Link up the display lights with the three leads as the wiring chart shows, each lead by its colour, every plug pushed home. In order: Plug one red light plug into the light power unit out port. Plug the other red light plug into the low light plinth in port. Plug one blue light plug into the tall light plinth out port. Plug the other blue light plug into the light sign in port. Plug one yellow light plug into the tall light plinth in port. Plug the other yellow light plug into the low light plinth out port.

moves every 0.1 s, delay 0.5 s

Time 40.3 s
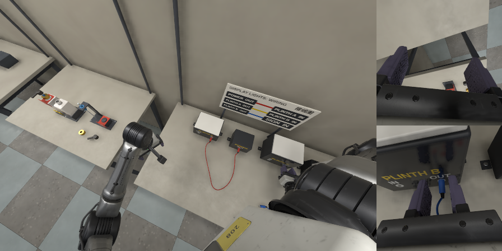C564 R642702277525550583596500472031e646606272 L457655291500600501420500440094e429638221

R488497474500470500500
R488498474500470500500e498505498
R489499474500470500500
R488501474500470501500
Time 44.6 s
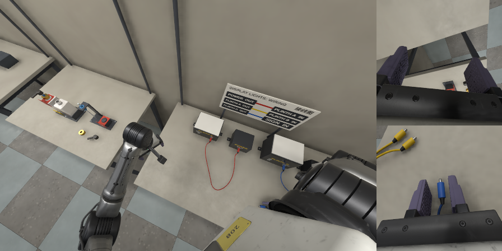C564 R602717231414550508510500600021e638623267 L457656291500600501420500440094e429638221

R500494502500501499500
R506485502500504500500
R515477502500509500500
R527474502500516500500
R536477503500522500500
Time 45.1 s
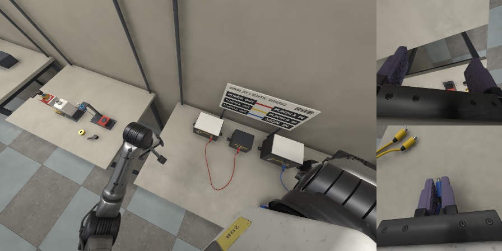C564 R602717231414550508510500600011e638623267 L457656291500600501420500440094e429638221

R543481505500526501500
R547486506500529500500
R550490507501530500500
R551494508501531500500
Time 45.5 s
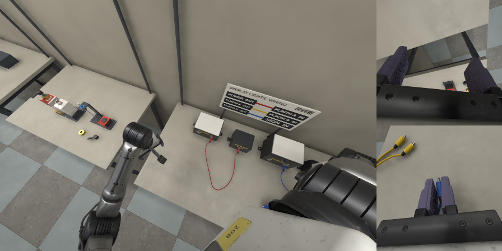C564 R608709232416551519522500598011e642617267 L457656291500600501420500440094e429638221

R551496508501531500500
R551497508500531500500e502501479
R551499509500530500500
R551501510500530500500
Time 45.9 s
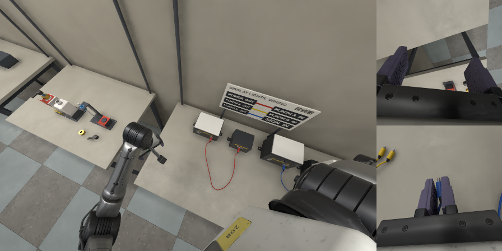C564 R627703235429550549557500582011e646614259 L457656291500600501420500440094e429638221

R552503511500531499500
R552505511500531499500
R551507513500531499500
R550509515500531500500
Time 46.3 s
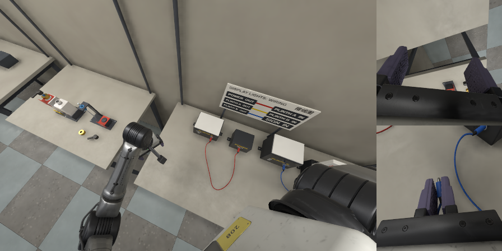C565 R648701238456550574586500551011e647614250 L457656291500600501420500440094e429638221

R546511518500530500500
R541513520500528500500
R532513519500523500500
R521511516500518500500
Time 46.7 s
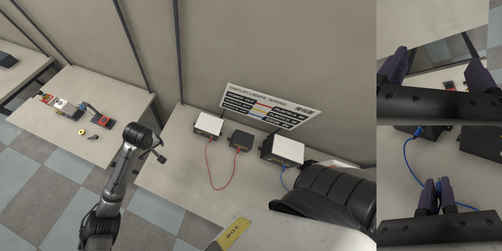C565 R670703243491550586599500511011e647614244 L457655291500600501420500440094e429638221

R512508510500512500500
R505505506499506500500
R501502502499502500500
R500500501500501500500
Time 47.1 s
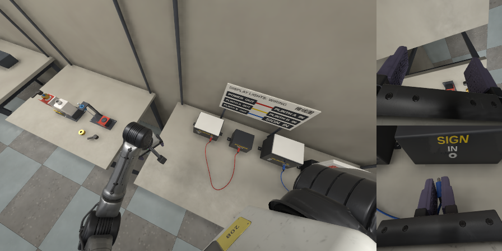C565 R687708250523550584596500473011e647615245 L457655291500600501420500440094e429638221

R500500500
hold
hold
R504500508
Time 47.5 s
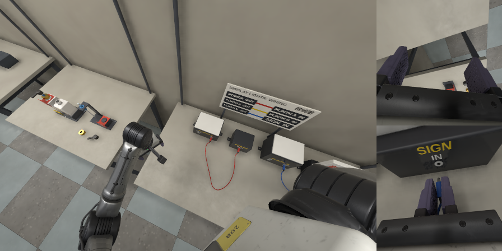C564 R690710253533550580593500463011e647615246 L457655291500600501420500440094e429638221

R509499516
R509499517
R506499511
R503500508
R504500509
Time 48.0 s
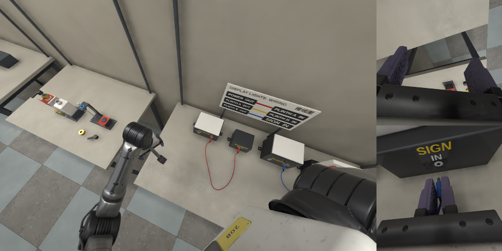C565 R690710253533550580593500462011e647615247 L457655291500600501420500440094e429638221

R504500511
R505500513
R505500514
R506499514
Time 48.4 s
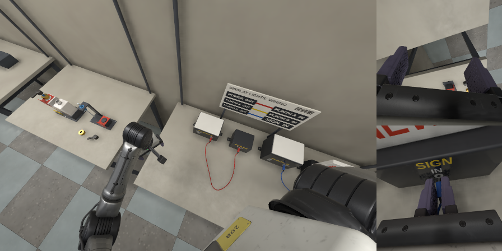C564 R693710259533550580593500462011e647614249 L457655291500600501420500440094e429638221

R505499511
hold
R503499506
R501499502
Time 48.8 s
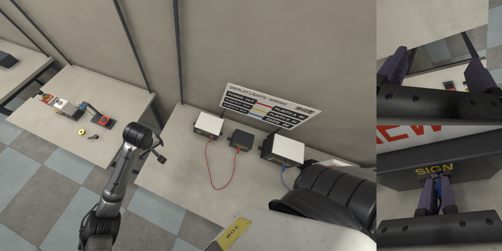C565 R694710261533551580593500462011e647614251 L457655291500600501420500440094e429638221

R499499499
R499499497
R498499497
hold
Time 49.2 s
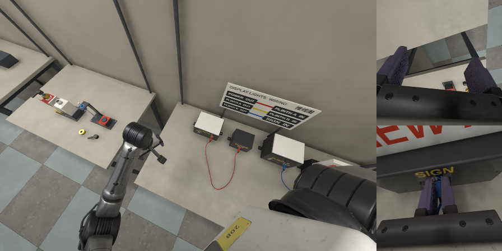C565 R694710261533551580593500462011e647614251 L457655291500600501420500440094e429638221

hold
hold
R499500497500500500520
R500500498
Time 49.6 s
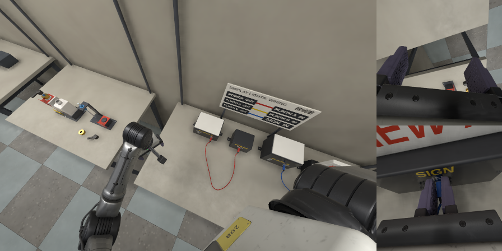C564 R694710261533550580593500462011e647614250 L457655292500600501420500440094e429638221

R500500499
R500499500
R500498500
R499496499500499500500
R496490496
R492484492500497500500
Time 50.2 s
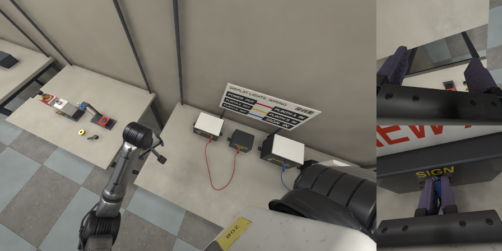C564 R694710261533550580592500462018e647614250 L457655291500600501420500440094e429638221

R484479487500494500500
R473477481500490500500
R461478476500489500500
R452481473501488501500
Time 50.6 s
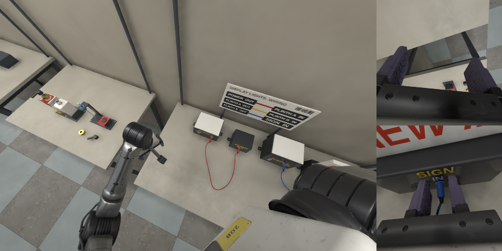C564 R693708261533550580593500463031e648612251 L457655291500600501420500440094e429638221

R446486471501488501500
R444489470500488500500e499503495
R445493470500488500500
R445496471501488500500
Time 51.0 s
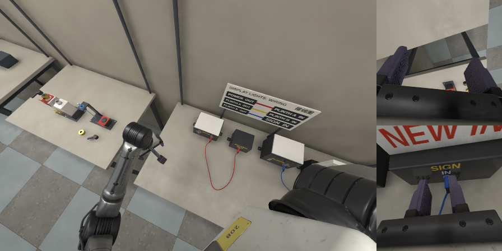C564 R683699253524550583596499473031e651605253 L457655291500600501420500440094e429638221

R444499471501488501500
R443500472500488501500
R443502473500487500500
R443504473500487500500
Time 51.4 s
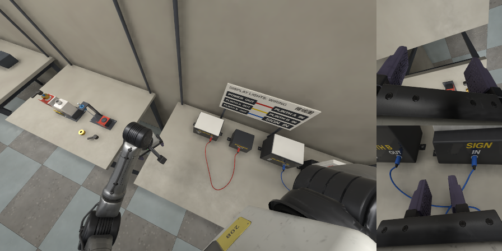C565 R664694243512550586599499487031e651605251 L457655291500600501420500440094e429637221

R443505472500488501500
R444505472500488501500
R444507473500488500500e485524482
R444509473500488500500e482525482
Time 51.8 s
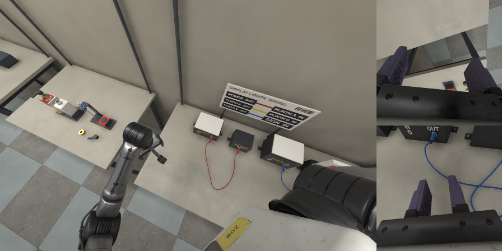C565 R638693230495550586600499506031e649610245 L457656292500600501420500440094e429638221

R444511473500488501500
R446511472500488501500
R452511475500488500500
R460511480500488500500
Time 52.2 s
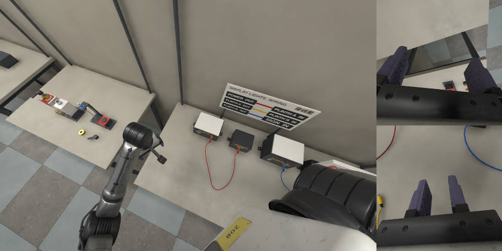C565 R615695218481550584597499522031e644619237 L457656291500600501420500440094e429638221

R471509486500488500500
R481507491500489500500
R489504494500493500500
R495502498499497500500
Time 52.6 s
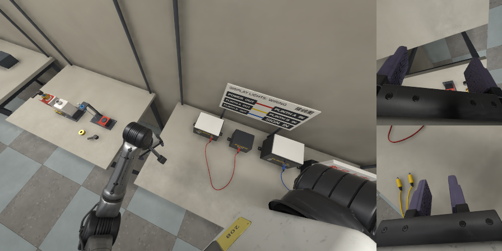C564 R593700207467550580592500538031e636628229 L457656291500600501420500440094e429638221

hold
hold
hold
hold
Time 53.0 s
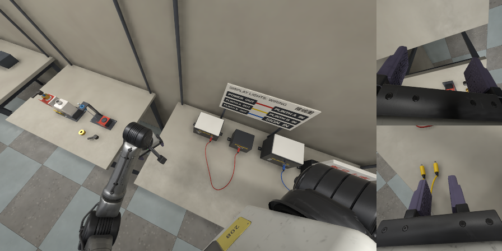C565 R584702203456549575586500550031e632631227 L457656291500600501420500440094e429638221

R494501509500500500494
R489503518
R485506525
R485509525501499500504
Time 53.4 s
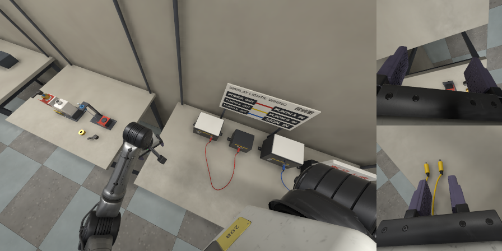C564 R583703203455550574586500552031e632632227 L457656291500600501420500440094e429638221

R486513524e494509516
R488517523
R489521518
R492523513
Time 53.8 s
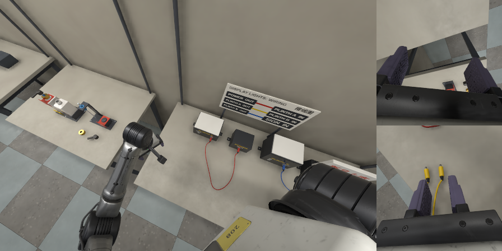C565 R580704209456550574586500551028e632632231 L457656292500600501420500440094e429638221

R495519507
R498514504
R500508500
hold
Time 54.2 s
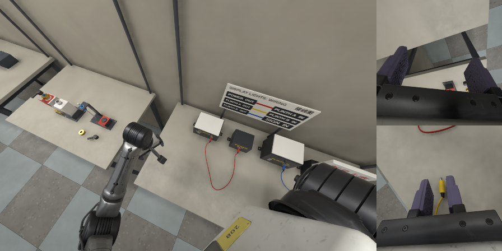C564 R574712219455549574585499552025e629636236 L457656292500600501420500440094e429638221

R500501499
hold
hold
R500501499500500500476
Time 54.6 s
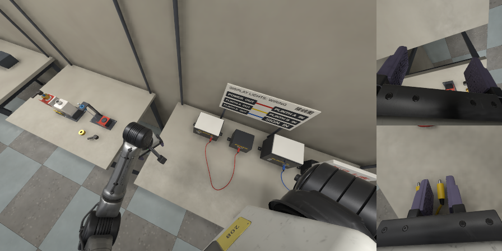C564 R573717220455549574585499552025e626639236 L457656291500600501420500440094e429638221

hold
hold
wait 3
R502498502
R503493503499501499500
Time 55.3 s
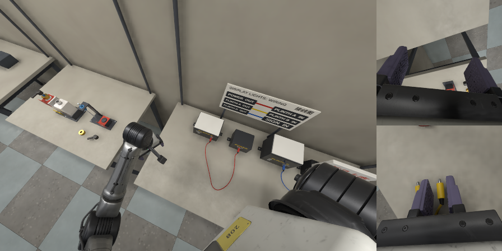C564 R573717220455549575585500552013e626639235 L457656291500600501420500440094e429638221

R507487508499504500500
R512481516500509500500
R520480528501514500500
R527482538501516500500
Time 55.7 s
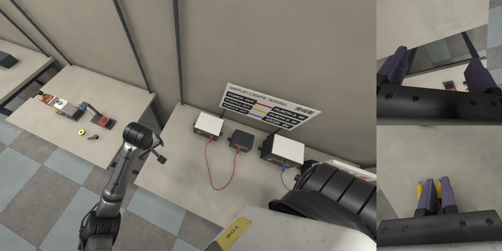C565 R573716220455549574585500552011e626639236 L457656291500600501420500440094e429638221

R532487544501517500500
R534490546500517500500e516482526
R534494546500517501500
R534496546500517501500
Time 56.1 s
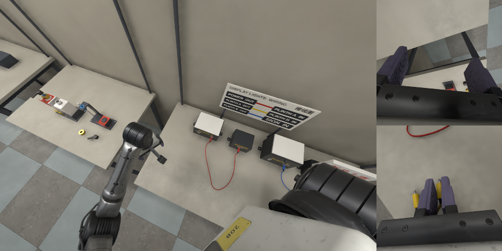C565 R578710226464550579591500542011e632634239 L457656291500600501420500440094e429638221

R534499545501517500500
R534500545500516499500
R533502545500517500500
R533504546500517500500
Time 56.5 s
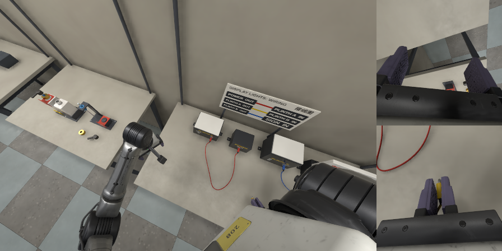C565 R593706247486550586599500516011e638627249 L457656291500600501420500440094e429638221

R531505543500517500500
R527505538500517500500
R522506530500516500500
R516506521500514500500
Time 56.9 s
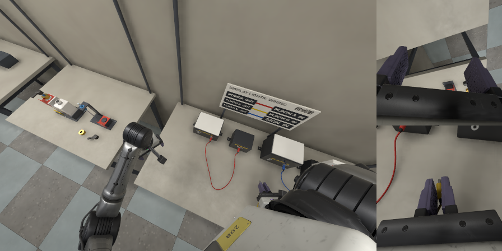C565 R606706263504550587600500495011e642620258 L457656291500600501420500440094e429638221

R509505512500510500500
R504503505500505500500
R501502501500502500500
hold
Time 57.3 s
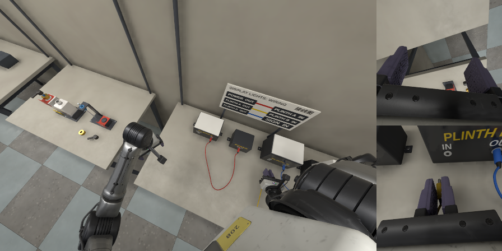C564 R617708279524549583596501472011e643617264 L457656291500600501420500440094e429638221

hold
hold
hold
hold
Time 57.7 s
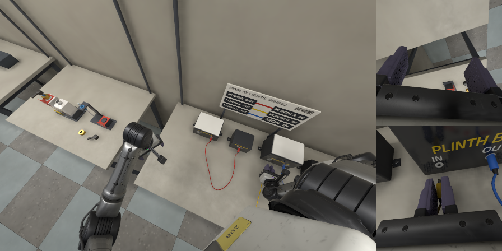C564 R620710282532549581593501462011e643617264 L457656291500600501420500440094e429638221

hold
hold
R501500502
R505500509501500498500
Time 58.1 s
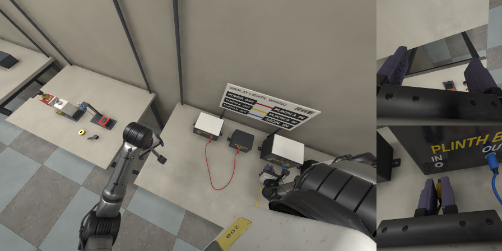C564 R620710282532549581593501462011e643617264 L457656291500600501420500440094e429638221

R509500517503500497500
R508500517
R505500512e499498509
R504500509
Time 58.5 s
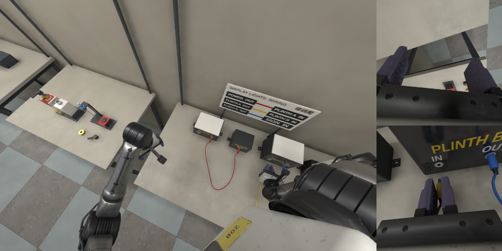C565 R620710283532549581593501462011e643617265 L457656291500600501420500440094e429638221

R505500510
R505500511
R506500512
R506500514
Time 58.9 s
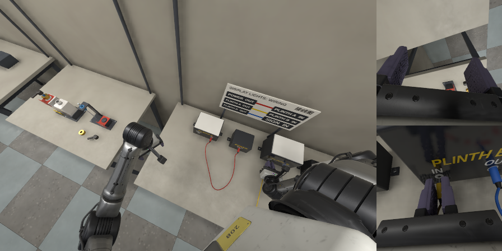C564 R623710289534546582593499463011e643617267 L457656291500600501420500440094e429638221

R506500514
hold
hold
R503500507
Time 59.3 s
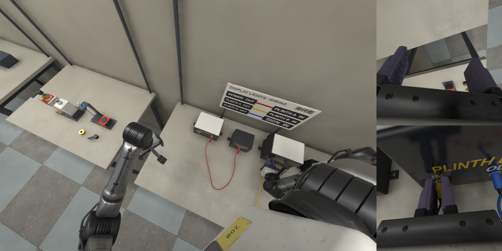C565 R624710291533547582593500463011e643615269 L457656291500600501420500440094e429638221

R502500502
R500500500
R499500498
R499499497
